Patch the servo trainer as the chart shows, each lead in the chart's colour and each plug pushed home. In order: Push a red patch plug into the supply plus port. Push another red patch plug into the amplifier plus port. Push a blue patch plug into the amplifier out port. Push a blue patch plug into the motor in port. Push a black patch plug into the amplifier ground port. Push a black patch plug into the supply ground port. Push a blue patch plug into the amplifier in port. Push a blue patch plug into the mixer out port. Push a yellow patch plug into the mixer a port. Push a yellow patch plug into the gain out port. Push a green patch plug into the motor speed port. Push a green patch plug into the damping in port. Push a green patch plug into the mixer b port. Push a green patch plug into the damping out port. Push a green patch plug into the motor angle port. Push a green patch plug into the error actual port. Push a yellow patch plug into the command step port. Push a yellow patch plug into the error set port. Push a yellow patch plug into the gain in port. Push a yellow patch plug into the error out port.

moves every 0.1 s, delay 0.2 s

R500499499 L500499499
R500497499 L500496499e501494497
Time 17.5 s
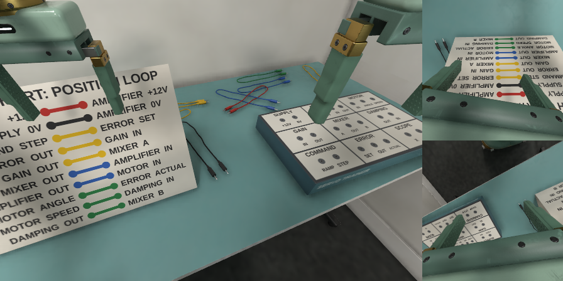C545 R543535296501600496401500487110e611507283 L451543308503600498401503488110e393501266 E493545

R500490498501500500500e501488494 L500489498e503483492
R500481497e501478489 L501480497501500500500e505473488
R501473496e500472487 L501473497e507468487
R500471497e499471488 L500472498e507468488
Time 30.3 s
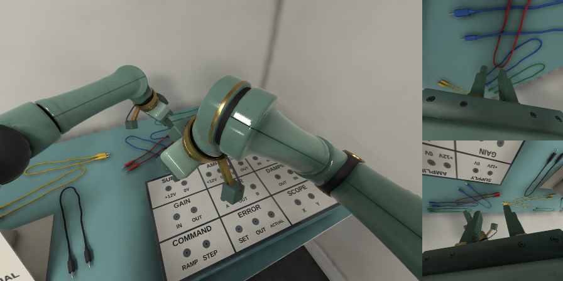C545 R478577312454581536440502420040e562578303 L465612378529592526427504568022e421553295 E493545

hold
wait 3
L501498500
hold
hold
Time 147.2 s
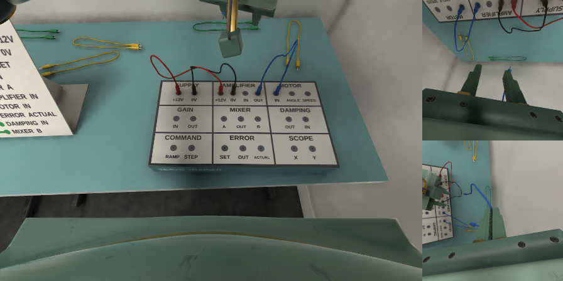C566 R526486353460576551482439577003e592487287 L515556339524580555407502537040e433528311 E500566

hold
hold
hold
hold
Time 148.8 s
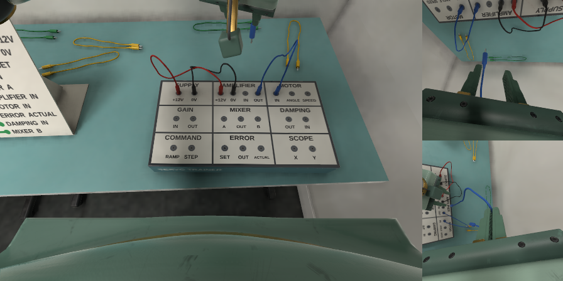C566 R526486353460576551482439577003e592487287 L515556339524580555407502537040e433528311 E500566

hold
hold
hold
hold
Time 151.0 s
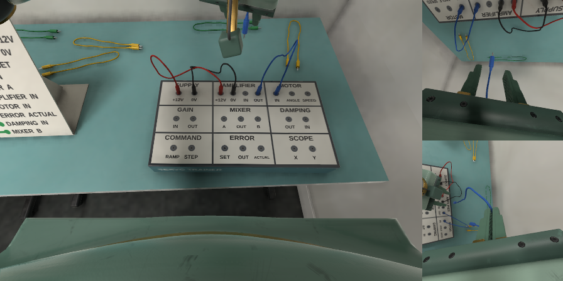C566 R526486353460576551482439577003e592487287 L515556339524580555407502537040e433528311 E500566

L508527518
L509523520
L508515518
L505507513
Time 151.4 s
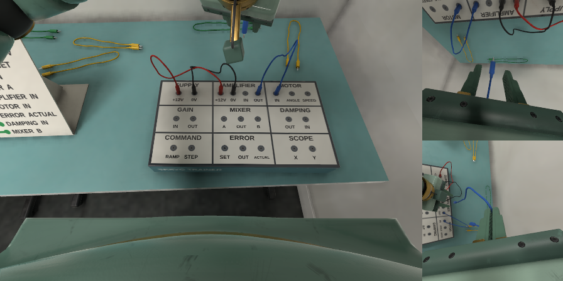C566 R526486353460576551482439577003e592487287 L518566345523580555407502536040e436536311 E500566

L502502507
hold
L500499500500500500500
hold
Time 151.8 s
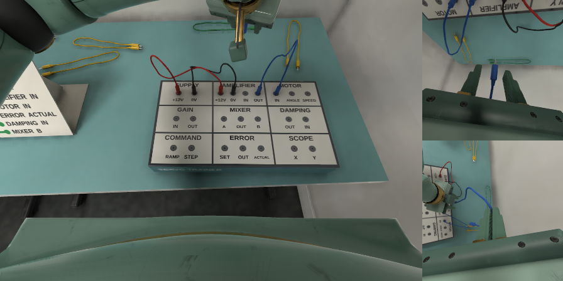C566 R526486353460576551482439577003e592487287 L520568349524580555407502537040e438538311 E500566

hold
L500499499500500500460
hold
hold
hold
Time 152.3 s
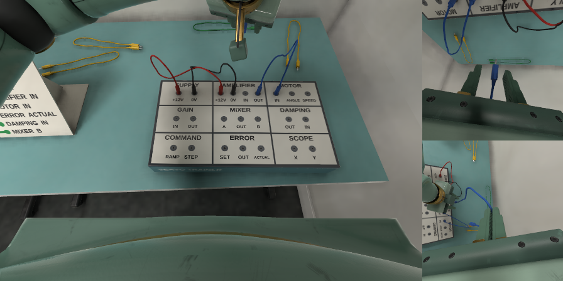C566 R526486353460576551482439577003e592487287 L520568349524580555407502536023e438538311 E500566

hold
hold
R497510501500496502500 L502504495
R495522504500492505500 L505509489
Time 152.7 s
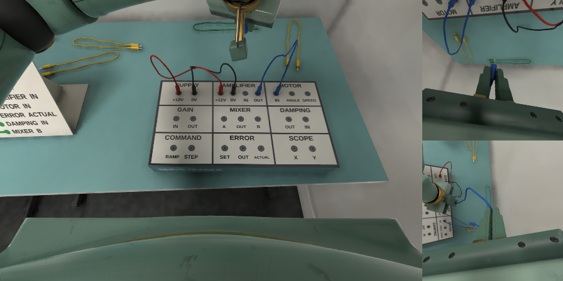C566 R526486353460576551482439577003e592487287 L520568349524580555407502536011e438538311 E500566

R492535507498487508500 L508515484499500500500
R489541507498484509500 L510519482
R486546507497483509500 L509522481499501500500
R485548508497484509500 L508522483
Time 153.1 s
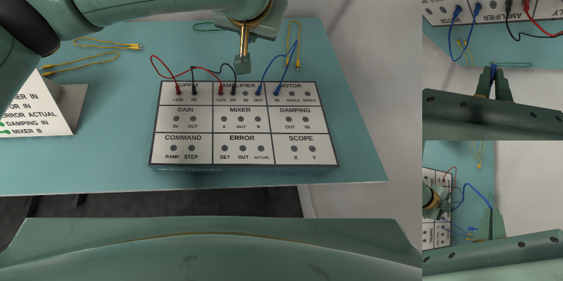C566 R521501356442571540474438574002e598499292 L523575343524581554407503537011e440540311 E500566

R485549512496484510500 L507525487
R486547515495484509500 L506527493
R486546515494483508500 L503529497
R485545513494484508500 L501529499
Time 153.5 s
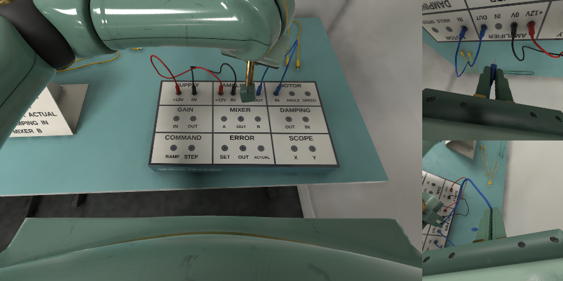C566 R515522361426565520465438570002e599517299 L526586338524581554407503537011e442546310 E500566

R487539510495485508500 L500528499
R490533507495487506500 L500525499500500500500
R494524505496490504500 L499519499
R497516502497493503500 L499513499
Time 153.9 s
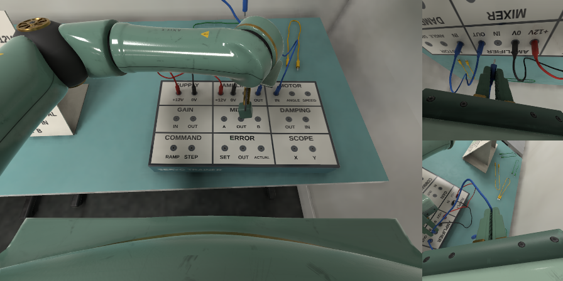C566 R510536365419558500457440567002e591530304 L526596338524581554407503537011e442554309 E500566

R499507500 L499507499
hold
L500500499
R499499499
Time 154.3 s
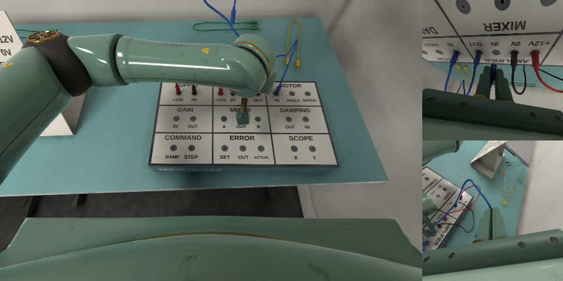C566 R509541366417556494455440566002e588533306 L526600338524581554407503537011e442556308 E500566

hold
hold
hold
R500499499500499500500
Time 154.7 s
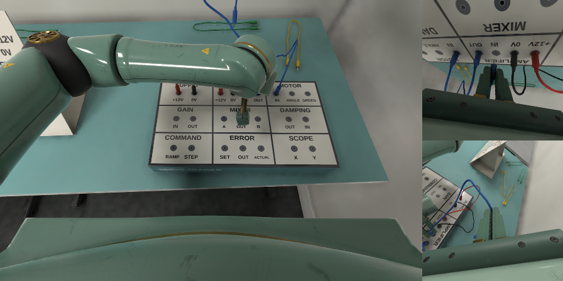C566 R509541366417556494455440566002e588533306 L526600338524581554407503537011e442556308 E500566

hold
R500499499500500500500
hold
L500500500501500500500
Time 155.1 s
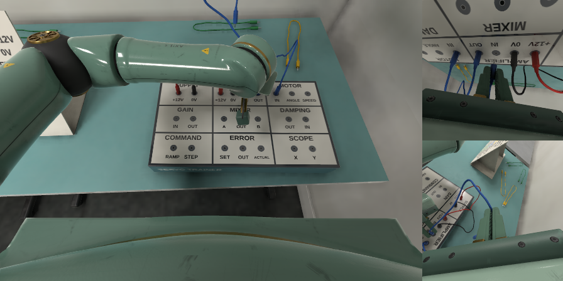C566 R509541366417556493454440566002e588533306 L526600338524581554407503537011e442556308 E500566

L500504500504500498500
L500507500505500498500
L499507499
L499507500502500499500
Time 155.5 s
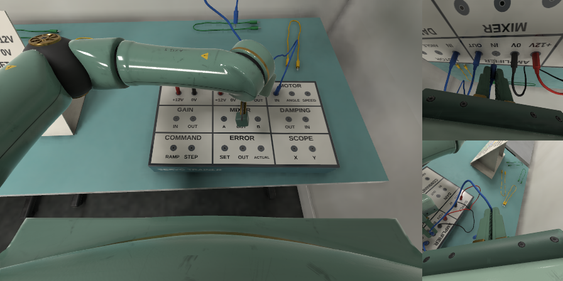C566 R509541366417556493454440566002e588533306 L526602338525578557407503537011e441558308 E500566

L500509500
L501511499500500500500
L501512499
L500516500
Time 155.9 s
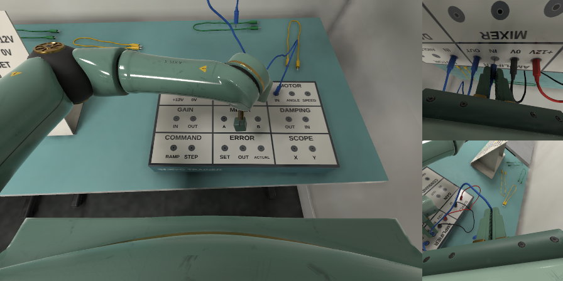C566 R509541366417556493454440566002e588533306 L526604339526576559407502537011e441560307 E500566

L500516502
L500508501
hold
hold
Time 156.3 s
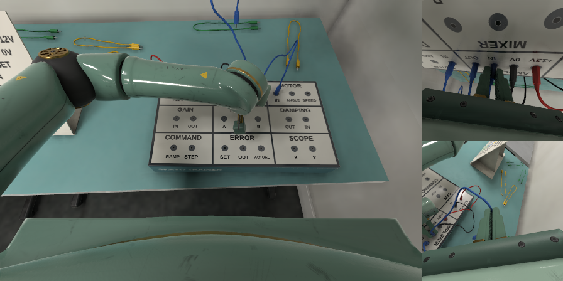C566 R509541366417556493454440566002e588533306 L526607338526577558407503537011e441562307 E500566

L500504502499500500514
L500503502499500500510
L500502502
hold
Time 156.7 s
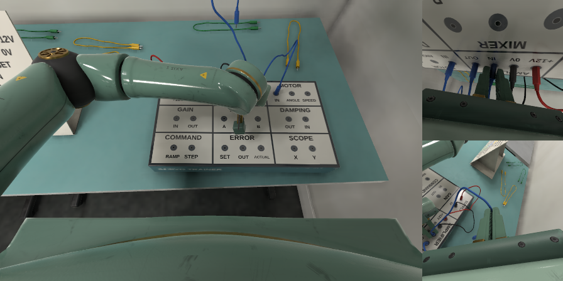C566 R509541366417556493454440566002e588533306 L526608339526578558407503537023e441562306 E500566

hold
hold
hold
hold
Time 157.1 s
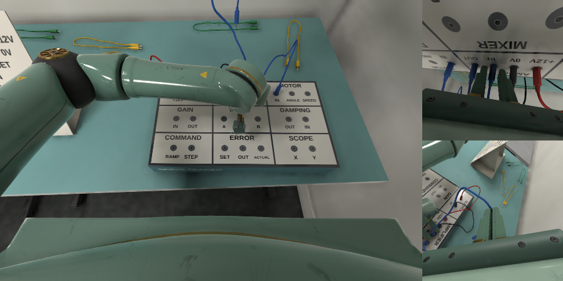C566 R509541366417556493454440566002e588533306 L526608339526578558407503537021e441562306 E500566

hold
L497489491
L493478483
L491466478
L491460478500502500500e493478507
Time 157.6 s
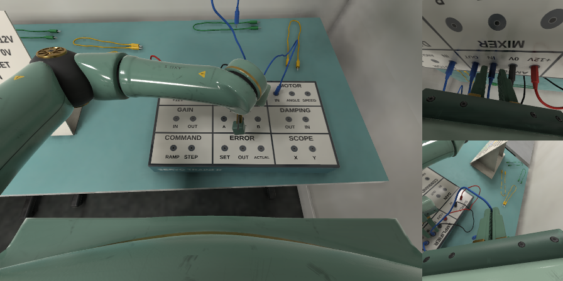C566 R509541366417556493454440566002e588533306 L524604335526578557407503538021e439561307 E500566

L493454483500505501500
L493451491500508501500
L488451501499512501500
L481454510499516501500
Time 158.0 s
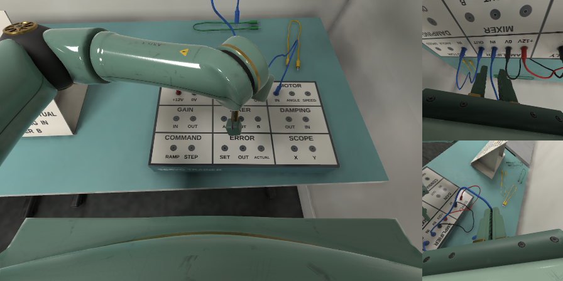C566 R509541366417556493454440566002e588533306 L521585329530577556410503544021e436550310 E500566

L475461516499518501500
L472469521499518500500
L474476528500518500500
L477481535500518501500
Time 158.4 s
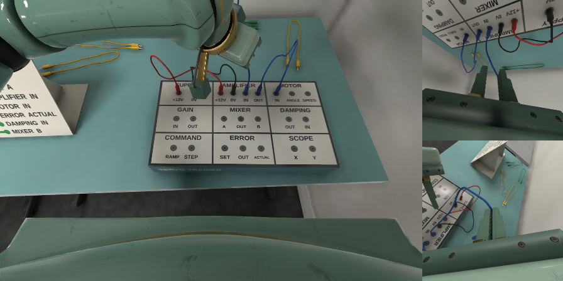C566 R509541366417556493454440566002e588533306 L512569335541579546423503564021e420544308 E500566

L482488540500517501500
L485494542500517501500
L489497542500516500500
L494496539500513500500
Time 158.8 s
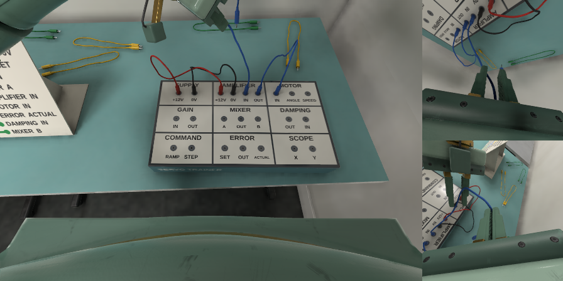C566 R509541366417556493454440566002e588533306 L504564351550580534442503581021e413545306 E500566

L502497530501510501500
L509497519501506501500
L508498509
L503499502501501500500
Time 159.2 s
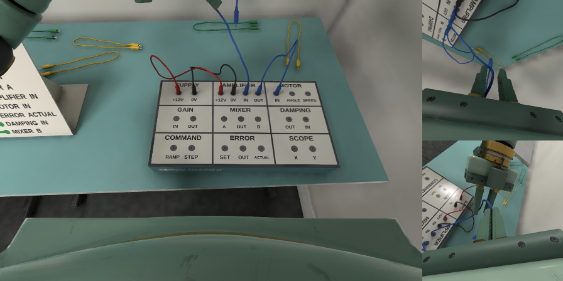C566 R509541366417556493454440566002e588533306 L504563364555580525455503589021e419545308 E500566

hold
hold
hold
hold
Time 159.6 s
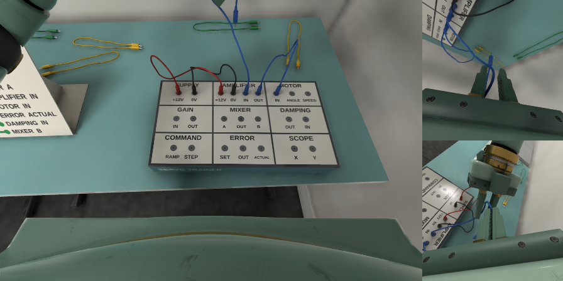C566 R509541366417556493454440566002e588533306 L505563365555580525456502590021e420545308 E500566

L510512502500500500519
L519524505
L525530508
L524526509501499499500
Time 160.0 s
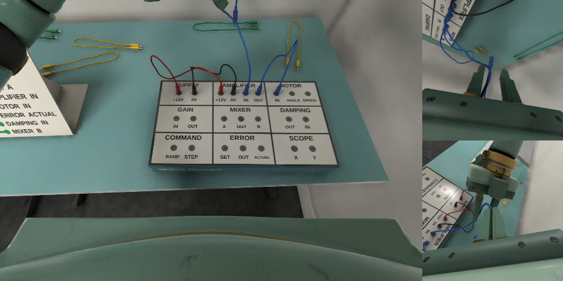C566 R509541366417556493454440566002e588533306 L510569366555580525456503590040e424547308 E500566

L520518509
L515510508
L509504505
hold
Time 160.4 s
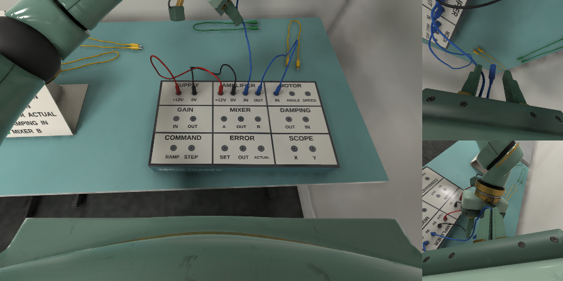C566 R509541366417556493454440566003e588533306 L518576370556579525455503589040e432551309 E500566

hold
hold
hold
R497499496502496498500 L492497495
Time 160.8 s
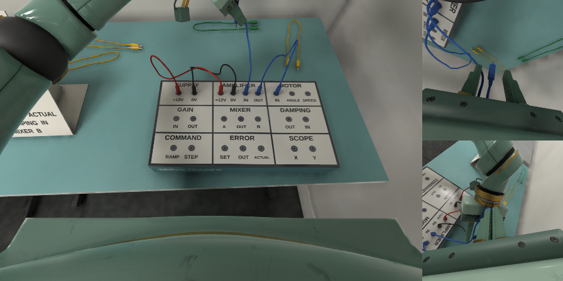C566 R509541366417556493454440566003e588533306 L518576370556579526455502589040e433551309 E500566

R494499491504492496500 L483494490500499500500
R490499486506489494500 L476492485
R489499484507487492500 L473492482500498500500
R489499483508486492500 L472491480
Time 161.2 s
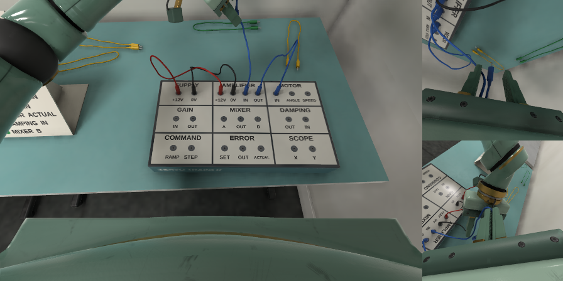C566 R506541362421560489446440558002e586531306 L512575367555579526454502589040e426552308 E500566

R489499483509485492500 L471491479499498501500
R489500482509486492500 L471492478499498501500
R489500482510486492500 L469492478500498500500
R489500483510486493500 L468492478500498500500
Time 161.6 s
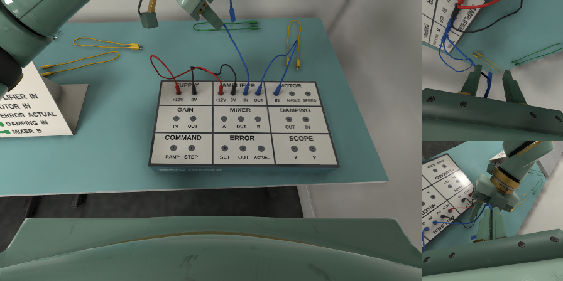C566 R501541354433572481427441535002e581528308 L498571357554579528451502587040e412551304 E500566

R489500483510486494500 L468491478499498500500
R489500483510486494500 L469490478499497501500
R489500483511486494500 L470488478499497501500
R489500484511486495500 L472485478499496500500
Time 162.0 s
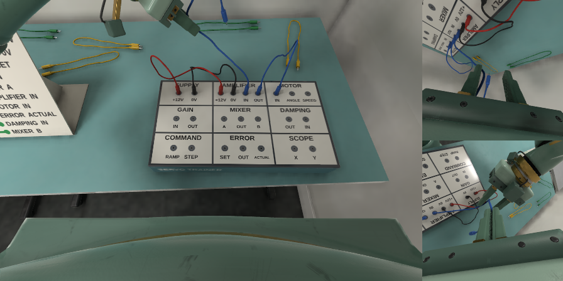C566 R496541348443580480418445513002e577525308 L487568350553579530448502585040e398549297 E500566

R488500484511487495500 L476481479499495500500
R489500485511488496500 L486477483500494501500
R491500486510489497500 L497475488500494501500
R493499490508491498500 L506482497499495501500
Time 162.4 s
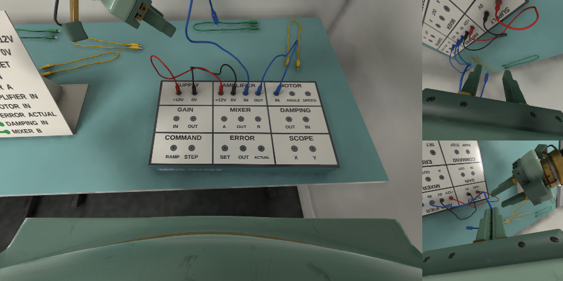C566 R491541341453587484414451488002e574523309 L477561342550580534442502581040e389544292 E500566

R494499493506494498500 L509490504
R497500496503497499500 L507496504500499500500
R499500498
L501499499
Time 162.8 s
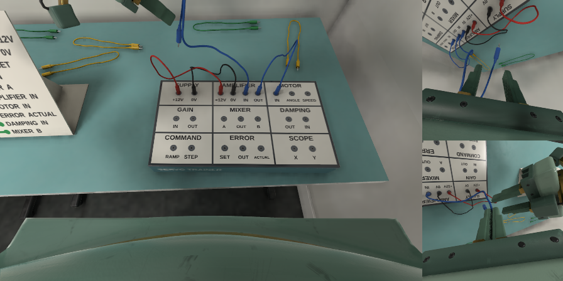C566 R489541338457589487414455476002e572523309 L480556342548580536438502578040e392539294 E500566

hold
hold
hold
hold
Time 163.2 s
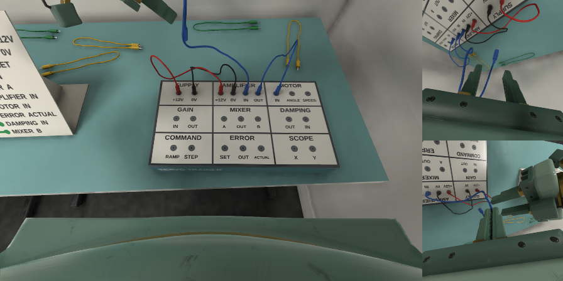C566 R489541338456589487414455476002e572523309 L480556342548580536438502578040e392539294 E500566

hold
hold
hold
hold
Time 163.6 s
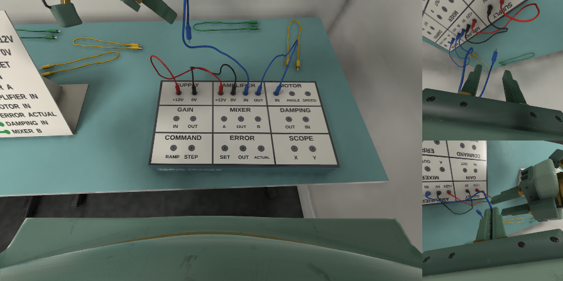C566 R489541338456589487414455476002e572523309 L480556342548580536438502578040e392540294 E500566

hold
hold
hold
hold
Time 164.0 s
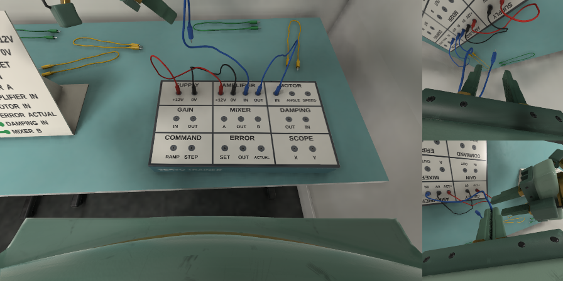C566 R489541338456589487414455476002e572523309 L480556342548580536438502578040e392540294 E500566

hold
hold
hold
L504510503500500499500
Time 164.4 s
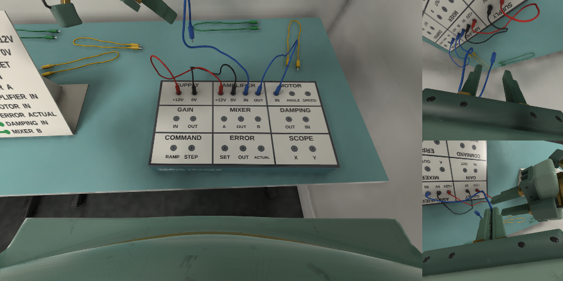C566 R489541338456589487414455476002e572523309 L480556342548580536438502578040e392540294 E500566

L508520507501500498500
L512528511502500497500
L514529513502500497500
L515526512502500498500e512525503
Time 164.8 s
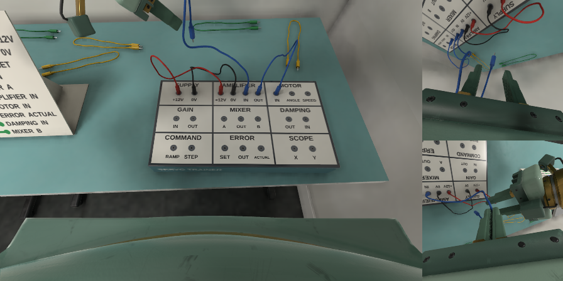C566 R489541338456589487414455476002e572523309 L483563345550579537438503579040e393545295 E500566

L515521511502500498500
L513513510
L509507508
L505502504
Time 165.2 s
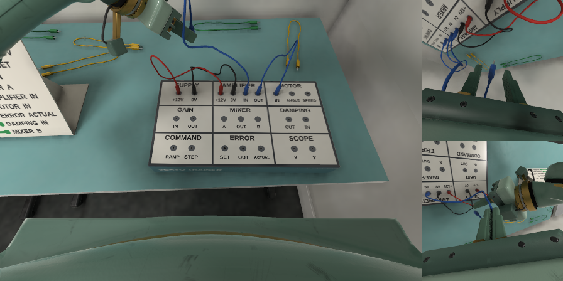C566 R489541338456589487414455476002e572523309 L489572350552577538439503579040e399553297 E500566

hold
hold
hold
hold
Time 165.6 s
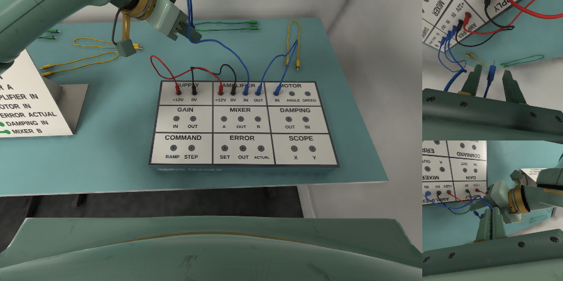C566 R489541338456589487414455476002e572523309 L490573351552576538438503579040e400554297 E500566

L503499501504500496500
L505498503507500492500
hold
L501499500502500497500
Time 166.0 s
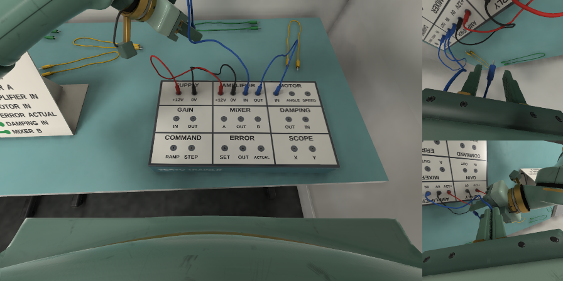C566 R489541338456589487414455476002e572523309 L491573352557570542439502579040e399557296 E500566

hold
hold
L500499500500500500460
hold
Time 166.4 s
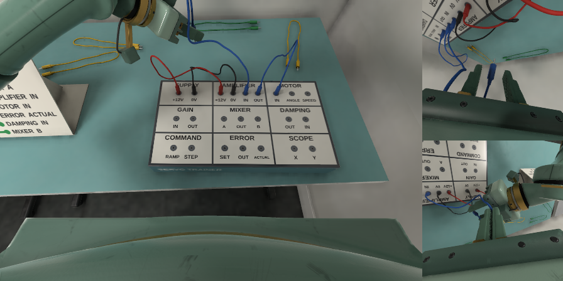C566 R489541338456589487414455476002e572523309 L491573352558569543439503579040e399558295 E500566

L500499499
hold
hold
hold
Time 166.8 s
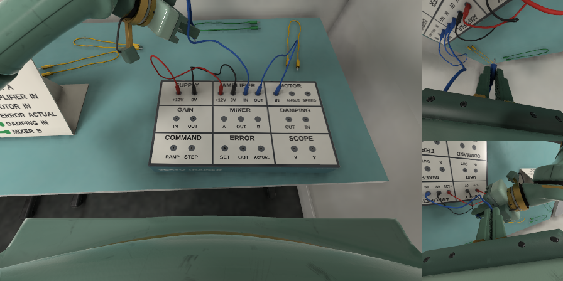C566 R489541338456589487414455476002e572523309 L491573352558569543439503579011e399558295 E500566

R508504499501496499500 L506500494500500501500
R517509498502491497500 L512500487
R527513496503487495500 L519500480500500501500
R531515494504484494500 L522499476499500501500
R533516493504483494500 L523499474
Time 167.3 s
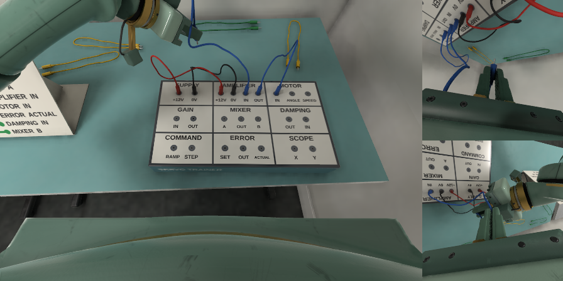C566 R495545337461591485416458465002e576524308 L496573347557570543439502579011e401558296 E500566

R534517493504483494500 L523500473499500501500
R533517492504483494500 L523501472499500502500
R533518491505482494500 L524502472
R533518491505482495500 L525503472499500501500
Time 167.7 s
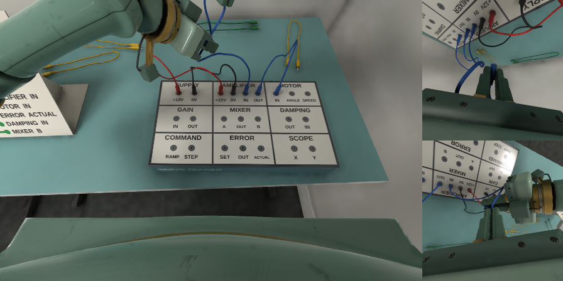C566 R509552334473595483424468443002e585528307 L505573336556572542438502579011e407558300 E500566

R532517492506483495500e520514493 L525504472499500501500
R531517491506483496500 L524506473499500502500
R530519489506482496500 L521509475
R526526491506482496500 L518516477499501501500
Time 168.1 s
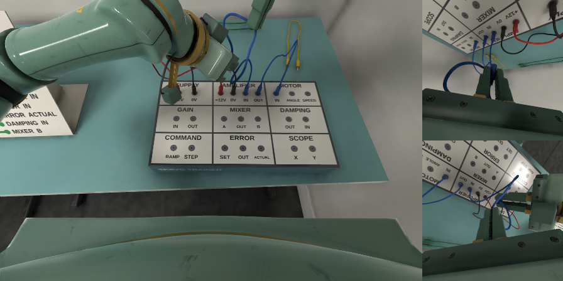C566 R520559330482597485437477426002e594534303 L514575326555573541438502578011e417558304 E500566

R520533495506483497500 L515523482499500501500
R512541501507483498500e505538493 L510530489499500501500
R506544507507483498500e498543494 L505534495
R502542509507484498500e494541494 L501533498
